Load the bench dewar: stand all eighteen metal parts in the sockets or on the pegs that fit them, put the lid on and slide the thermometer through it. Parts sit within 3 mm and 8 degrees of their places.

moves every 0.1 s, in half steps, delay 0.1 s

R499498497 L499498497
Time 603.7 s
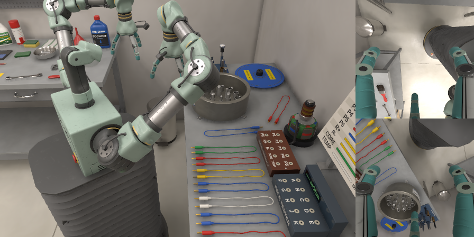C538 R493634492500600500447500585142t500418647i571541647m429541647e516600430 L441635552500600500554500416142t500582647i571459647m429459647e371583547

B500501497
B501504491
B502509481
B503514470
B504519460
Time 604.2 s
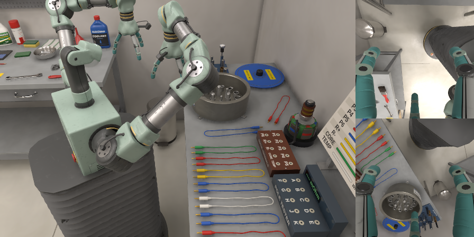C538 R494634491500600500449500586142t500418647i571541647m429541647e515600429 L444635552500600500552500414142t500582647i571459647m429459647e373583549

B506523451
B507527442
R499498497 B508531434
B508534428
B510536422
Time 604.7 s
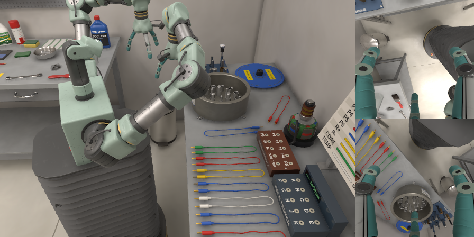C538 R498634487499600500467500594142t500418647i571541647m429541647e508600423 L461635557500600500533500406142t500582647i571459647m429459647e389583566

B510538417
B511540414
B511540412
L497496497 B512541411
B512541411
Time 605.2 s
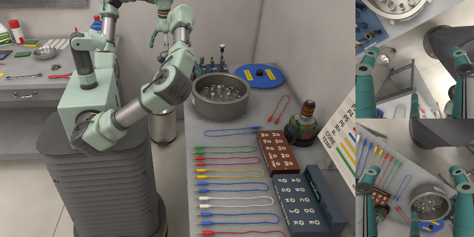C538 R502634480499600500495500600142t500418647i571541647m429541647e494600415 L487635557500600500505500400142t500582647i571459647m429459647e421583586

B511540413
B511538416
B510537420
B509535425
B508532431
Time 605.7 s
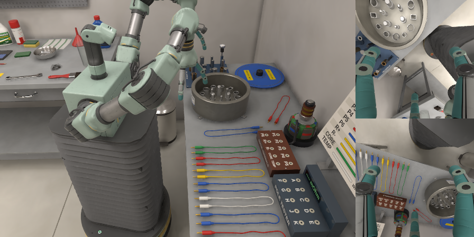C538 R505634472499600500522500598142t500418647i571541647m429541647e478600412 L511635551500600500479500402142t500582647i571459647m429459647e458583596

B507528439
B506525447
B505521456
B504516465
B503511476
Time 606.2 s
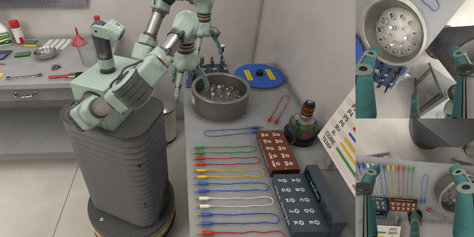C538 R505634465499600500542500591142t500418647i571541647m429541647e466600412 L528635541500600500458500409142t500582647i571459647m429459647e484583597

B501506486
hold
hold
hold
hold
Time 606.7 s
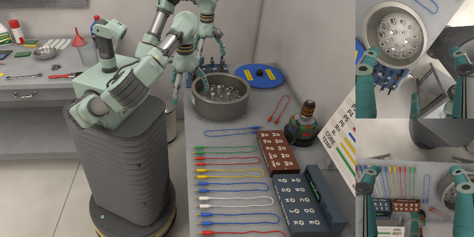C538 R505634464500600500546500589142t500418647i571541647m429541647e464600413 L530635539500600500455500411142t500582647i571459647m429459647e490583597

hold
hold
hold
hold
L497500508500498500500t500498500i498501500m502501500
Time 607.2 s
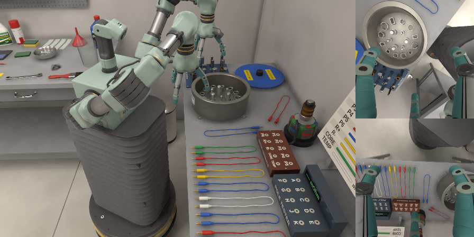C538 R505634464499600500545500589142t500418647i571541647m429541647e464600413 L530635539500600500455500411142t500582647i571459647m429459647e490583597

L498504518t500494502i493504503m507504503e511516517
L501510537500494500500t500497500i497501500m503501500e515532535
L501514554500490500500t500492499i493504499m507504499e517544551
L505520574500484500500t500491499i493504499m507504499
L505524591500478500500t500494501i495503501m505503501
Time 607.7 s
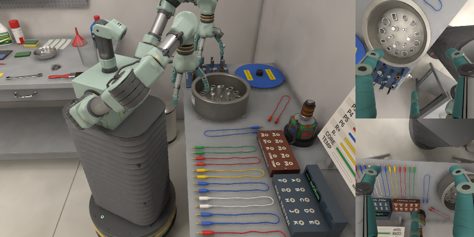C538 R505634464499600500545500589142t500418647i571541647m429541647e464600413 L531637545500600500458499409131t500574647i563463647m437463647e492587602

L504528606500472500500t500485503i480512503m520512503
L503530614503468499500t500498499i495503499m505503499
L505534619503464499500t500495498i495503498m505503498e470562574
L506536622503462499500t500497498i497502497m503502497
L508538622502460501500t500492500i492505499m508505499
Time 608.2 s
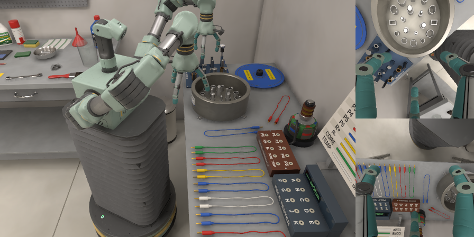C538 R505634464499600500545500589142t500418647i571541647m429541647e464600413 L532643566500600499477499403106t500563647i551470647m449470647e487597617

L508540622502458501500t500491500i490506500m510506500
L506544622502456501500t500490500i489506500m511506500
L506552617502456501500t500492500i490506500m510506500
L503564612502458501500t500493500i490506500m510506500
L504574604503460499500t500492500i490506500m510506500
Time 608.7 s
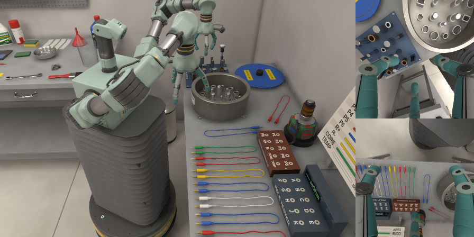C538 R505634464499600500545500589142t500418647i571541647m429541647e464600413 L534652590500600499506499400074t500550647i537479647m463479647e479610629

L505582591503462499500t500488500i490506500m510506500
L503584578503464499500t500488500i495502500m505502500e479562533
L501584562502470501500t500488500i496502500m504502500
L499578549502476501500t500494498i491505497m509505497
L498570535502482501500t500485495i478513491m522513491
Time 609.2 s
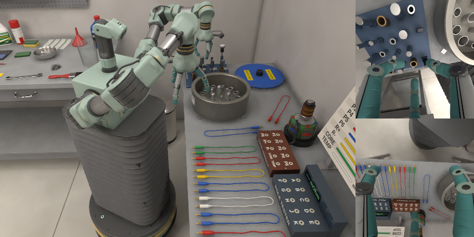C538 R505634464499600500545500589142t500418647i571541647m429541647e464600413 L535669607500600499530499405047t500533647i526485647m474485647e473622637

L499560527503486499500t500497499i497502499m503502499
L498546518t500490498i492505497m508505497
L498532512501494498500t500504503i512493505m488493505
L497518508
Lt500506502
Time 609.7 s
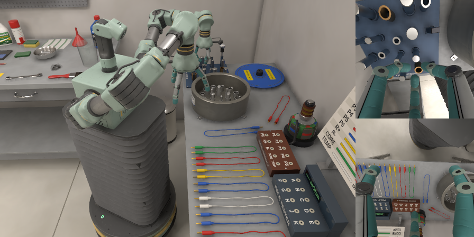C538 R505634464499600500545500589142t500418647i571541647m429541647e464600412 L535680612500600500538500407029t500525645i518489645m482489645e470628639

L497500501
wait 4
L496494499
hold
hold
hold
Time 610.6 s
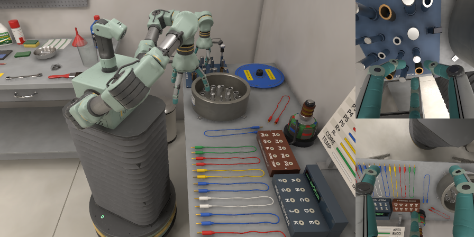C538 R505634464499600500545500589142t500418647i571541647m429541647e464600413 L535681612500600500538499408042t500529646i525486647m475486647e470628639

L496496499
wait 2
L498502499t500495500i496502500m504502500
L498508499500502500500
L499516497500504500500t500499500i498501499m502501499
L497524497500506500500t500494498i491505496m509505496
L498532495502510501500t500499500i499501500m501501500
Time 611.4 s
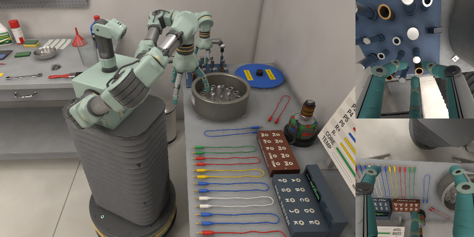C538 R505634464499600500545500589142t500418647i571541647m429541647e464600413 L535682612500600500538499407035t500525646i522487647m478487647e470628639

L498538495502512501500t500495498i494504498m506504498e509522503
L500540494502512501500t500491496i489506495m511506495
L500538494500512500500t500502501i503498501m497498501
L500532496500510500500
L499526497500508500500
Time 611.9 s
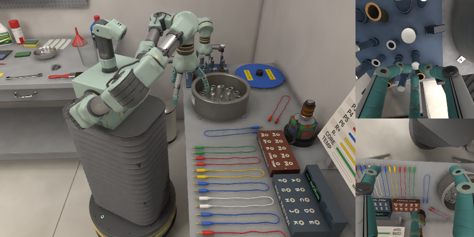C538 R505634464499600500545500589142t500418647i571541647m429541647e464600413 L536689611500600500531500405016t500518644i513493643m487493643e471632640

L499518497
L499512497
L499506497
hold
hold
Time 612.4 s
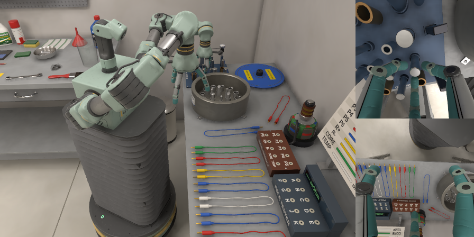C538 R505634464499600500545500589142t500418647i571541647m429541647e464600413 L536694611500600500527500404033t500524646i521488646m479488646e472633640

hold
Lt500496500i497502500m503502500
Lt500495500i492505500m508505500
Lt500495500m505503500
Lt500495500i496502500m504502500
Lt500498500i501500500m503502500
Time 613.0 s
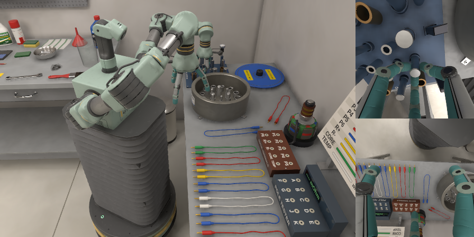C538 R505634464499600500545500589142t500418647i571541647m429541647e464600413 L536694611500600500527500404021t500519647i515491647m485491646e472633640

Lt500493497i491506495m509505496
Lt500488494i483511490m515509491
Lt500484491i477513486m520511487
Li479512487m519511488
hold
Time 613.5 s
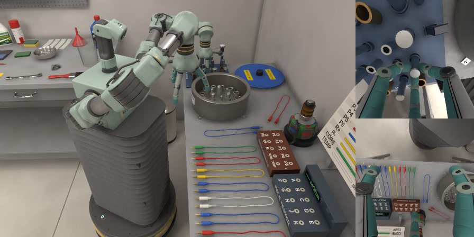C538 R505634464499600500545500589142t500418647i571541647m429541647e464600413 L536694611500600500528500404016t500517646i514492646m487493646e472633640

Li479513486m519511487
Lt500484492m520511487
hold
hold
L498486499t500484491i478514485
L498476499
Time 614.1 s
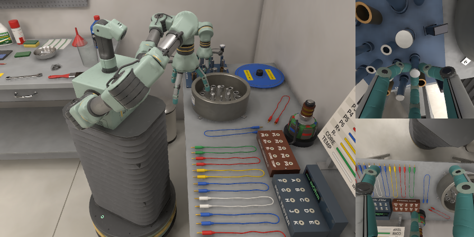C538 R505634464499600500545500589142t500418647i571541647m429541647e464600413 L536694611500600500528500404016t500517646i514492646m487493645e472633640

L498458499
L497442501
L496422500t500483491i477515484m521511486
L496406500t500480489i474516481m524513483e503470491
L496392492t500478487i472518478m527514480
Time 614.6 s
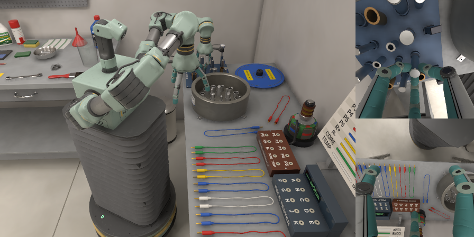C538 R505634464499600500545500589142t500418647i571541647m429541647e464600413 L536688611500600500528500404016t500517646i514492646m487493645e472630640

L499386480t500477486i470519476m528515479
L504390459
L511400436m527515479
L516428410
L520454394498502499500
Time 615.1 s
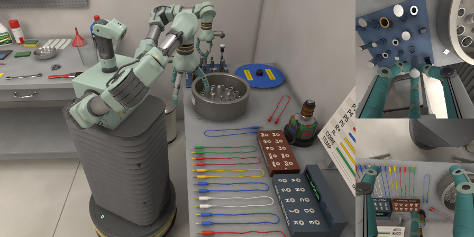C538 R505634464499600500545500589142t500418647i571541647m429541647e464600413 L536668608500600500528500404015t500516645i514492646m488493645e475621636

L520478382
L521488380
L519498379499500497500
L519508385
L516528404e569500464
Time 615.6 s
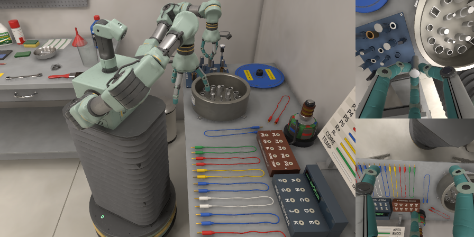C538 R505634464499600500545500589142t500418647i571541647m429541647e464600413 L542661585500600501527501404015t500516645i514492646m488493645e489617629

L513548424
L510562450
L504566472
L501560485
L498550493
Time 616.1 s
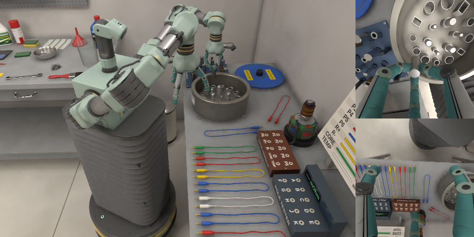C538 R505634464499600500546500589142t500418647i571541647m429541647e464600413 L545670570500600501527501404015t500516645i514492646m488493645e500619624

L497536497
L496524499
L496512500
L496504500
hold
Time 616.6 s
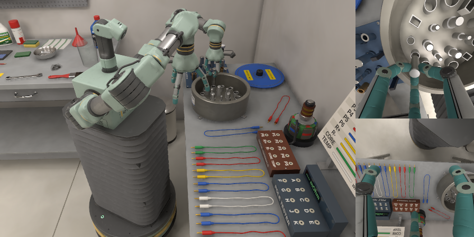C538 R505634464499600500545500589142t500418647i571541647m429541647e464600413 L545678569501600500527500404015t500516645i514492646m488493645e502624625

hold
L497498497
L498502495503500499500
L500504496
L500506496
L499506497503500499500
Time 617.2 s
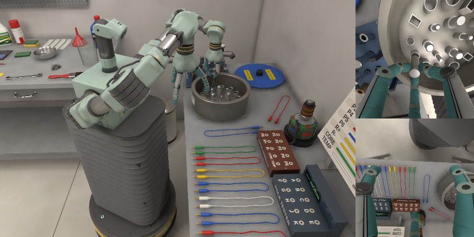C538 R505634464499600500545500589142t500418647i571541647m429541647e464600413 L545679569501600500527500404015t500516645i514492646m488493645e502624624

L498506499t501477486i470519475m526515480
L496506499
L496506499
L496508499
L498510499
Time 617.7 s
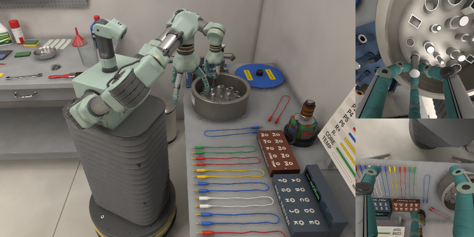C538 R505634464499600500545500589142t500418647i571541647m429541647e464600413 L545681569501600502527502404015t500516645i514492646m488493645e503624624

L498512499
L498514499
L498516499
L496516499
L496516499
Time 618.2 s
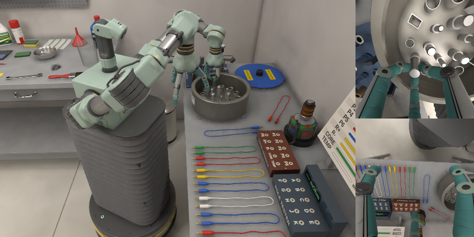C538 R505634464499600500545500589142t500418647i571541647m429541647e464600413 L545685568501600502527502404015t500516645i514492646m488493645e504625624

L496512499
L498508499
L498504499
L496502499e504510500
L496500499
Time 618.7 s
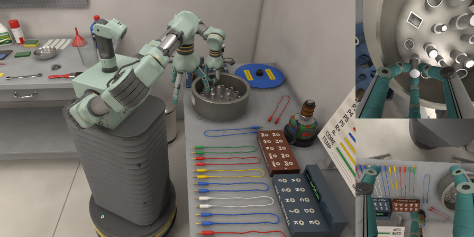C538 R505634464499600500545500589142t500418647i571541647m429541647e464600413 L545688568501600502527502404015t500516645i514492646m488493645e504627625

Lt501477486i470520474m526514481
hold
hold
L496496499t501488494i483511489m514508492
Lt500499500i499500500m501500500
Lt500501500i501499500m499499500
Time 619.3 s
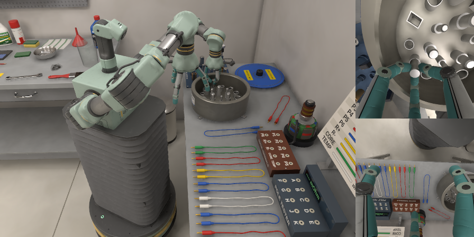C538 R505634464499600500545500589142t500418647i571541647m429541647e464600413 L545688568501600502527502404016t500517645i514492646m488492645e505628625

Lt500502500i502499500m498499500
Lt500503499i502499499m498499499
hold
L497498501t500501500
Lt500499500
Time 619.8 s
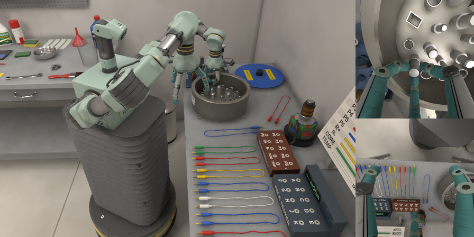C538 R505634464499600500545500589142t500418647i571541647m429541647e464600413 L545688568501600502527502404024t500521645i517490646m485490645e505628625

L497492501
L496482500
L496466500
L495448502i501500500m499500500
L499434515500498500500t500502501i502499501m497499501
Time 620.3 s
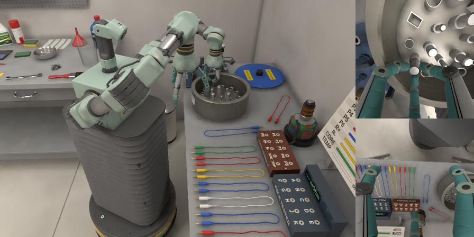C538 R505634464499600500545500589142t500418647i571541647m429541647e464600413 L545686569501600502527501404023t500520645i517490646m485490645e504628625

L503428537500496500500m496498501
L509436567500490500500t500508501i506497501m493496501
L512454596500484500500m494497501
L513474616498478499500e456530539
L513486626497476501500i502499500
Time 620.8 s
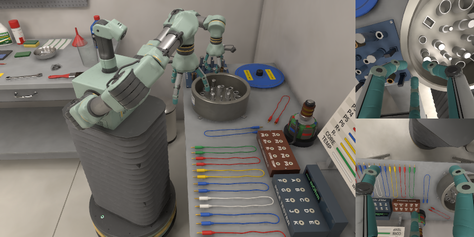C538 R505634464499600500545500589142t500418647i571541647m429541647e464600413 L547674579501600501532501405037t500527646i523487647m478487646e498624627

L515498627499474502500
L518508626499476502500m499499500
L515528614502478501500
L513550597502482501500e477526517
L507568567502488501500
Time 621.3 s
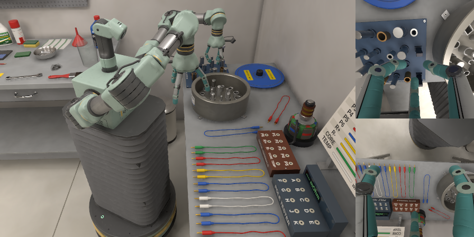C538 R505634464500600500545500589142t500418647i571541647m429541647e464600412 L551676603500600499547499412040t500528646i524486647m476486647e489628634

L504576540
L501572520
L499562508
L497550503
L497536501
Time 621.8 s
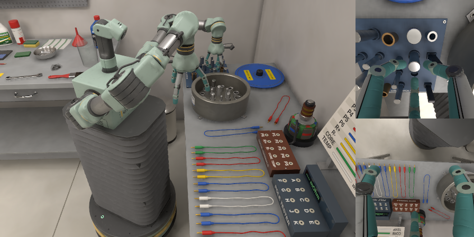C538 R505634464499600500545500589142t500418647i571541647m429541647e464600413 L552689611500600500551500414040t500528646i524486647m476486647e486634636

L496524500
hold
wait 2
L498496499
hold
hold
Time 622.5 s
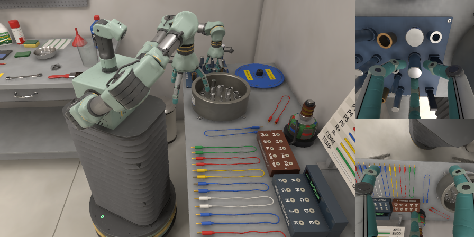C538 R505634464499600500545500589142t500418647i571541647m429541647e464600413 L552694611500600500551500414040t500528646i524486647m476486647e486635637

hold
L500498500t500496500i496502500m503502500
Lt500490500i495503500m509505500
Lt500493500
L498496499t500495500i495503500m504503500
Lt500501500i495503500m500501500
